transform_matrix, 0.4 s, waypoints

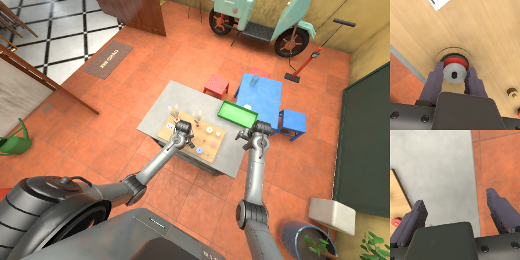R 548 -150 99, 0 0 -100, 0 -100 0, 94. L 411 190 40, 0 0 -100, 71 -71 0, 35. Camera 210 25 868, 32 16 -93, 45 -90 0
right matrix: 1.000 0.000 0.000 0.548 0.000 -1.000 0.000 -0.150 0.000 0.000 -1.000 0.099; gripper: 0.094
left matrix: 0.707 0.707 -0.001 0.411 0.707 -0.707 -0.001 0.190 -0.001 0.000 -1.000 0.040; gripper: 0.035

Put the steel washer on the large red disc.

left matrix: 0.707 0.707 -0.002 0.411 0.707 -0.707 -0.001 0.191 -0.002 -0.001 -1.000 0.036; gripper: 0.030
